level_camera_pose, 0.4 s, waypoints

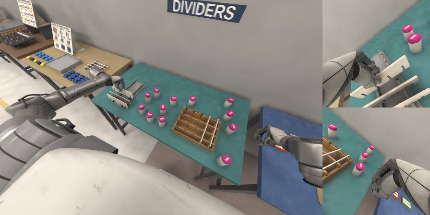R 514 563 198, 0 100 0, 41 0 91, 16, tips 16 35 134, 26 67 135, 7 67 135, -11 44 71. L -326 619 644, 0 100 0, -50 0 -87, 1, tips 17 -42 134, 25 -60 135, 7 -60 135, -11 -44 66. Base. Camera 735, 0 80 59, 100 0 0
R628641300500600500541500591016t500500500i500500500m500500500r500500500 L418655411500600500450500413001t500500500i500500500m500500500r500500500 B500500500

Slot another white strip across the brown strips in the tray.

R629641300500600500541500591016r499500500 L434641403500600500438500422000t501486495i499507497m499506497r500499496
